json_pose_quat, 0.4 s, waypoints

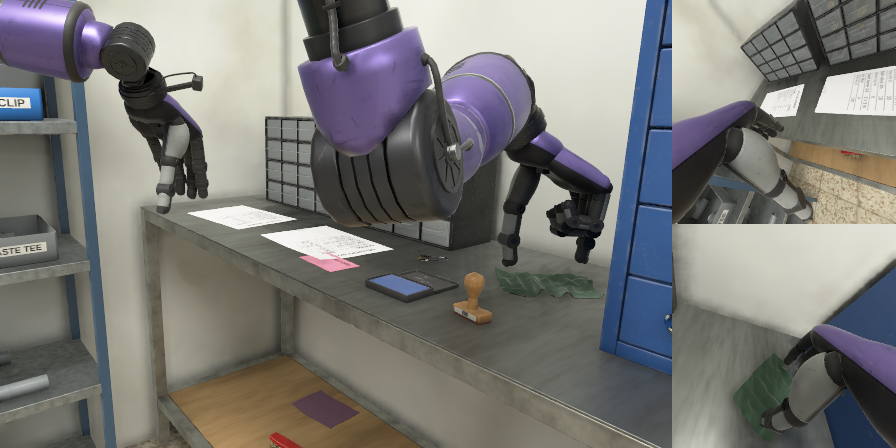R 632 -799 947, 1 1 -100, 29 -96 0, 83, tips 27 6 218, 27 154 219, 11 76 130, -17 71 116, -38 69 105. L 764 -24 1009, 0 0 -100, -100 0 0, 168, tips 26 19 216, 37 -182 218, 7 -183 219, -22 -184 213, -49 -181 180. Camera -349 -502 1207, 97 11 -22, 11 -99 1
{"right": {"position": [0.632, -0.799, 0.947], "rotation": [0.002, -0.990, -0.144, -0.005], "gripper": 0.083, "thumb": [0.027, 0.006, 0.218], "index": [0.027, 0.154, 0.219], "middle": [0.011, 0.076, 0.130], "ring": [-0.017, 0.071, 0.116], "little": [-0.038, 0.069, 0.105]}, "left": {"position": [0.764, -0.024, 1.009], "rotation": [0.001, 0.707, -0.707, 0.000], "gripper": 0.168, "thumb": [0.026, 0.019, 0.216], "index": [0.037, -0.182, 0.218], "middle": [0.007, -0.183, 0.219], "ring": [-0.022, -0.184, 0.213], "little": [-0.049, -0.181, 0.180]}}

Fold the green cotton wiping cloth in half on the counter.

{"right": {"position": [0.631, -0.801, 0.945], "rotation": [0.002, -0.993, -0.120, -0.002], "gripper": 0.073, "thumb": [0.026, 0.013, 0.218], "index": [0.026, 0.147, 0.219], "ring": [-0.018, 0.070, 0.116], "little": [-0.037, 0.069, 0.105]}, "left": {"position": [0.764, -0.024, 1.008]}}
